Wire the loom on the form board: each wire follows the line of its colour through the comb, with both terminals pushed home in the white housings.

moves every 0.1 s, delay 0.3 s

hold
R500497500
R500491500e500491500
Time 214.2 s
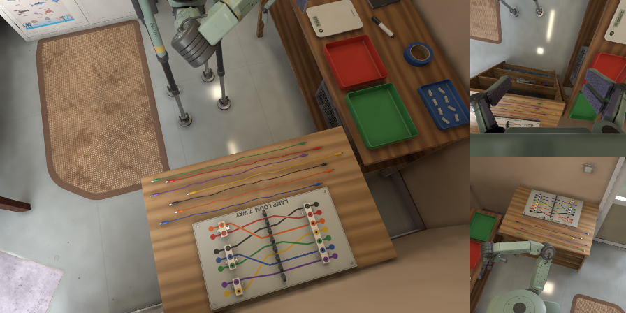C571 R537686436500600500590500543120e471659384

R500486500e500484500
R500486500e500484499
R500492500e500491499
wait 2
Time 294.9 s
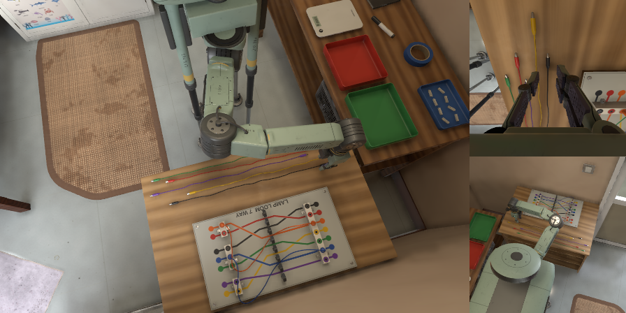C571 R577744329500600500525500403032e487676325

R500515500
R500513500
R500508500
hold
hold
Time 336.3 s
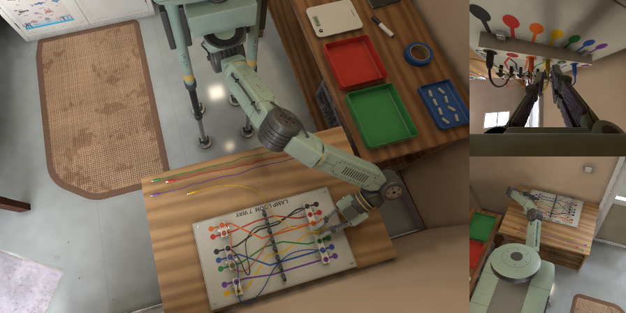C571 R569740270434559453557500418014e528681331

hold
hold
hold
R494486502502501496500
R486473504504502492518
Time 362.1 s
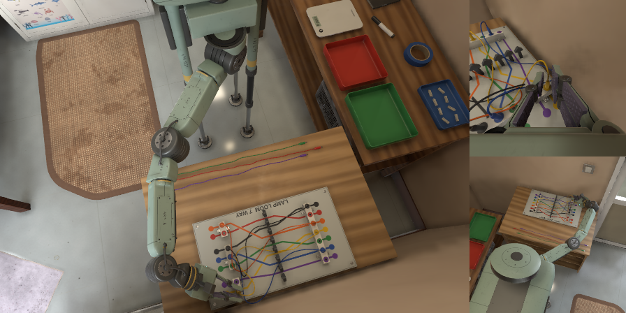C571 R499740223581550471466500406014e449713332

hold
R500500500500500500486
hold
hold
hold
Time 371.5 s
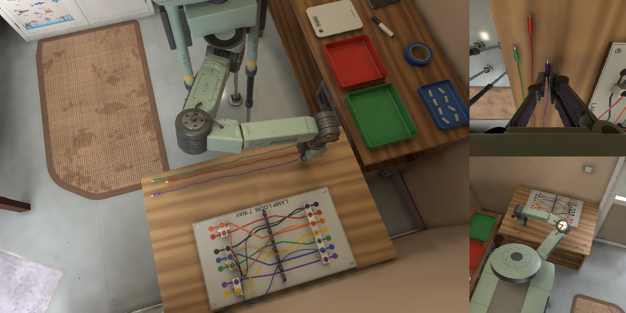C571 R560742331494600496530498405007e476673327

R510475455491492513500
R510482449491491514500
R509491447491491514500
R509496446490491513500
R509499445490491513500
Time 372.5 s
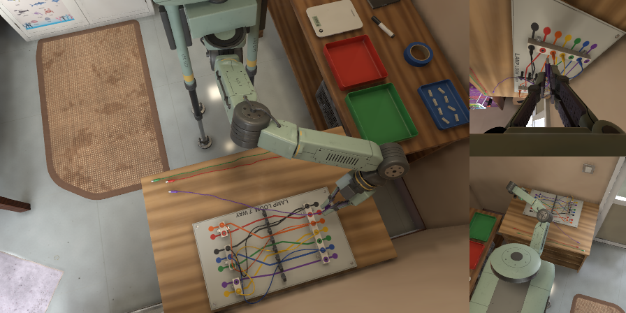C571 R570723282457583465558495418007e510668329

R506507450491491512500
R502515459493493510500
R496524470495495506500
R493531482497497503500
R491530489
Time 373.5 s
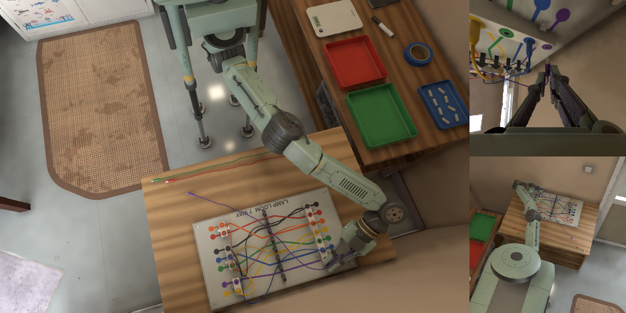C571 R571738245445559441573500432007e531688331

hold
R500502501
R500504501
R500506501
R500505500
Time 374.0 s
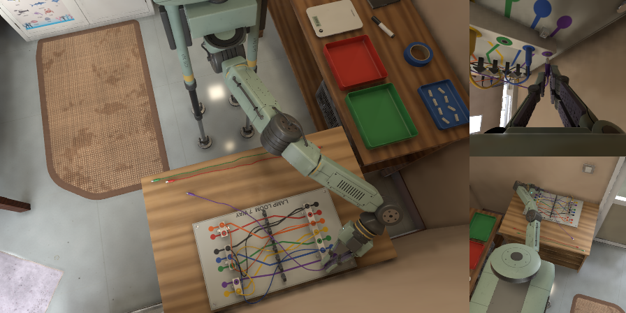C571 R571740244445559441573500432007e531689331

R500503500
hold
hold
R501503501
R502504502
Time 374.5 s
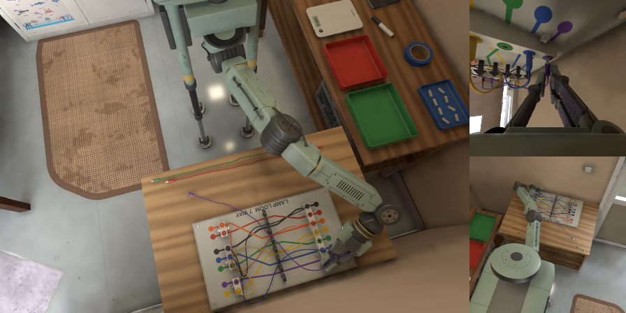C571 R571742245445559441573500432007e531690331

R502504502
R502504502
R502504502
hold
hold
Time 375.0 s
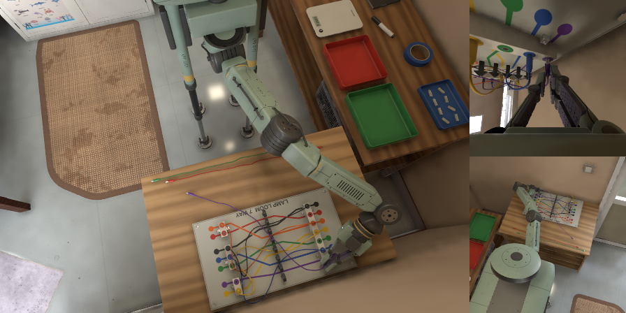C571 R571742245445559441573500432007e531690331

R504503503
R506502504
R507501506
R508500507
R507501507
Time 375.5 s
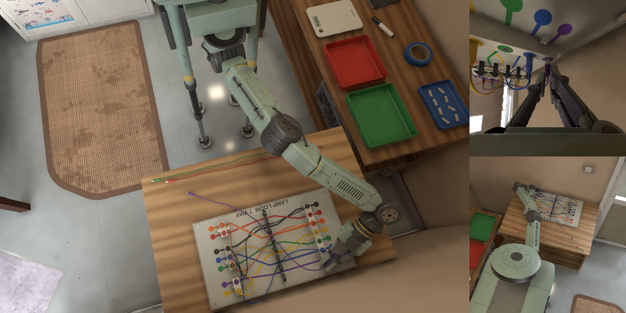C571 R571742245444558441573500431007e532690331

R506501507
R504502505
hold
R501502501
R500502500
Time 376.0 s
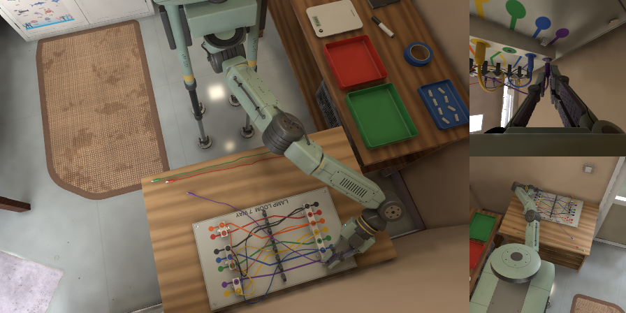C571 R573741247445558441573500432007e532689332

R499503500
R500505500
R500506500
hold
hold
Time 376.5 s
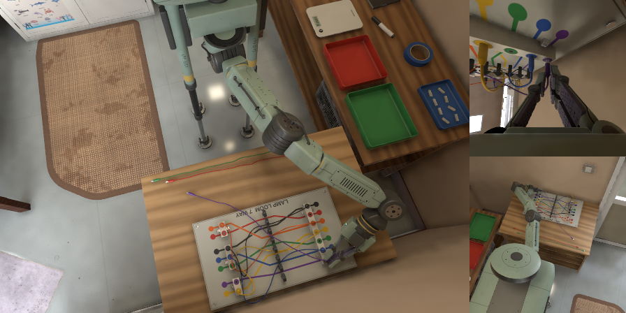C571 R573741247445559441573500432007e532689332

hold
hold
hold
R500508500
R500510500
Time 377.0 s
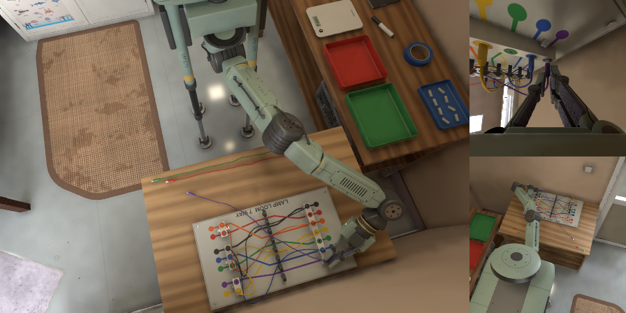C571 R573741247445559441573500432007e532690332

R500512500
R500514500
R500515500
R500515501
R500514501
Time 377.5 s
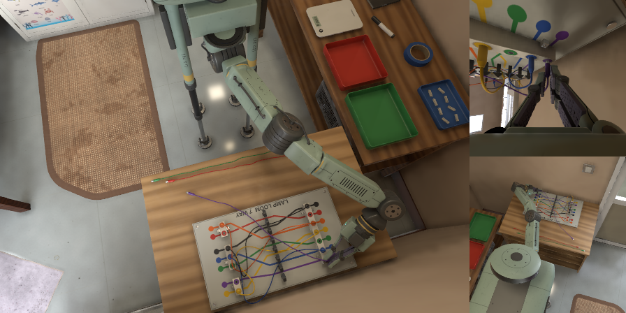C571 R573741247445558440573499432007e533690332

hold
hold
hold
R501513500
R501514500
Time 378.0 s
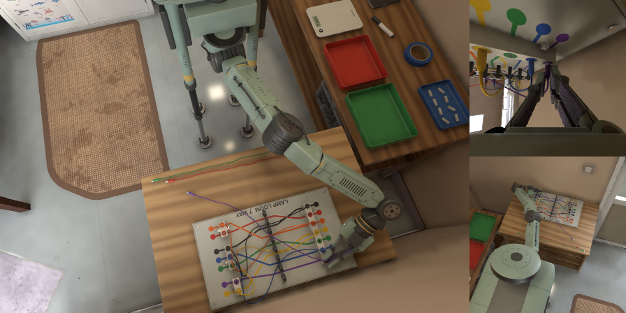C571 R573742247445558440573499432007e533691332

R501515501
R500516501
hold
R500512500
hold
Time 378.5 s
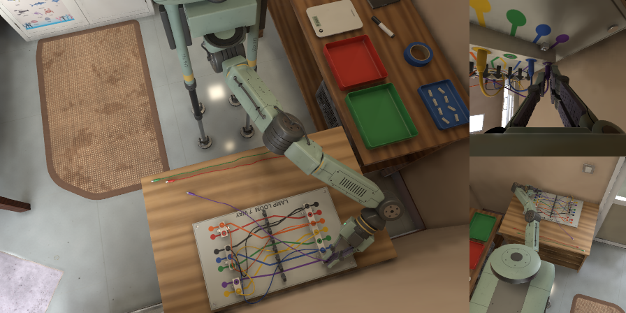C571 R573743247444558440573499432008e533691332

hold
R501512501
hold
R501513502
R502513502
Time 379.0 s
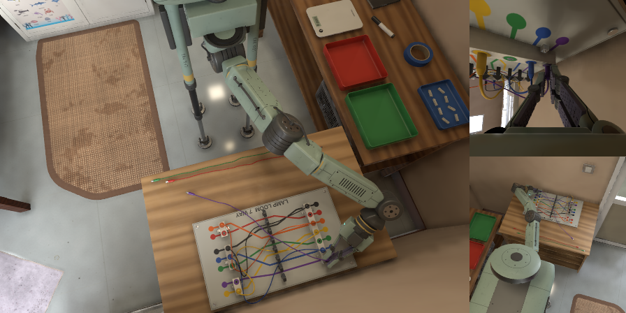C571 R573743247445558440573499432007e533691332

hold
hold
R502514502
hold
hold
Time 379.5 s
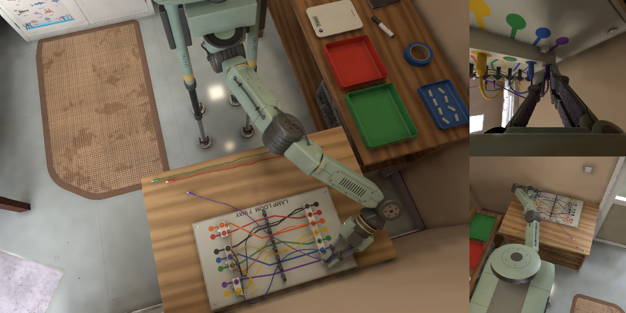C571 R573743248444558440573499432007e533691332

R501515501
R500516500
hold
R500516500
hold
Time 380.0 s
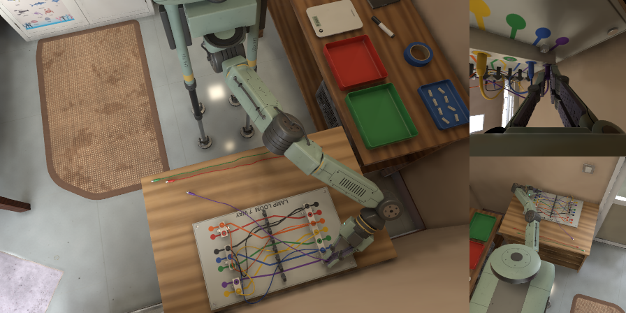C571 R573743248444557440573499431007e533691332

hold
R500509500
R500503500
R500500500
R500498500
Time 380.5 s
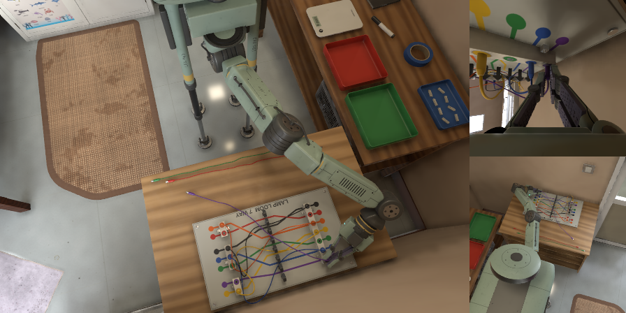C571 R573743247445558440573499432007e533691332

hold
hold
R500500500
hold
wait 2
R500500500500500500510
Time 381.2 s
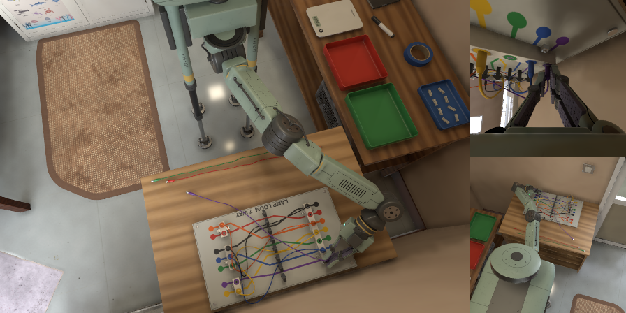C571 R573743247445559441573500432007e532690332

R500500500500500500506
hold
hold
R501498502
R504491505
R507484508
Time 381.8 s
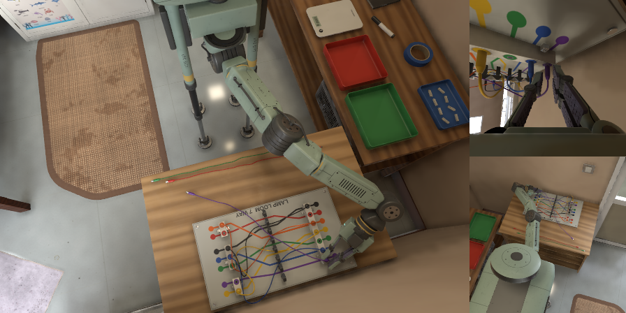C571 R573743247445559441573500432018e532690332

R509481510
R507484508
R504492504
hold
hold
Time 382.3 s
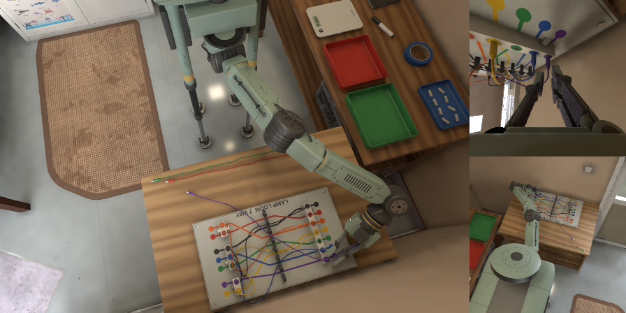C571 R577736251445560441573500432014e533686333

R495487503501504497500
R488475506502508493518
R479469509503511489500
R472475512504512488500
R463484515504513488500
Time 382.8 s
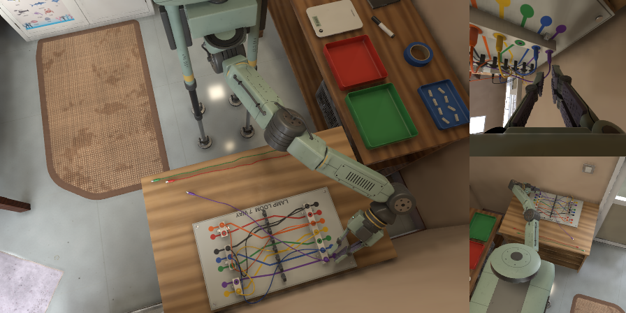C571 R575730253445563445569497428014e531682333

R455494519504514488500
R451501521504514488500
R450505521504514488500
R451506521504513488500
R450506522504513489500
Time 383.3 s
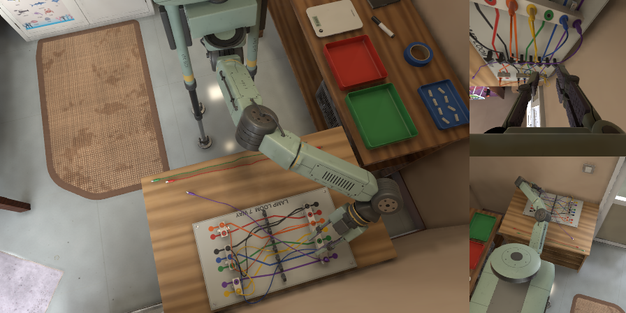C571 R557723260449576460551489415032e512672329

R449506522504513489500
R449506522504513488500
R450506522504513488500
R451506521505513488500
R450506521505513488500
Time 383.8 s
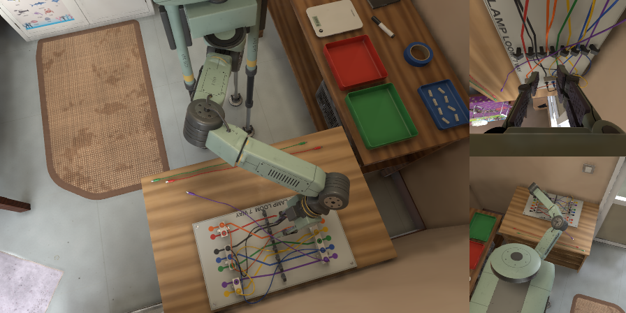C571 R527726273461589477525486404032e472665331

R449506522504513488500
R449506522504513489500
R452506521504513489500
R451506521504513488500
R450506521504512488500e454517539
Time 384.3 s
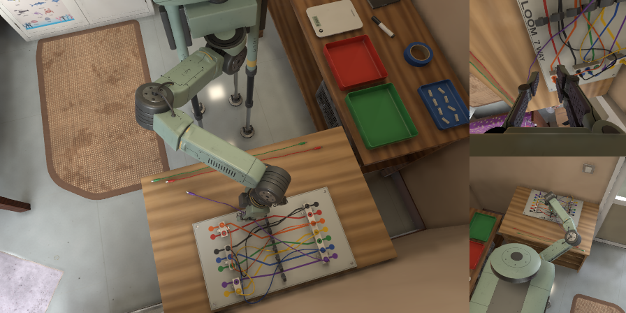C571 R500728285478597490499489401032e441667344

R452509520504511490500e460519538
R454514520504510492500
R459521518502507494500
R464527515501504496500
R474525511
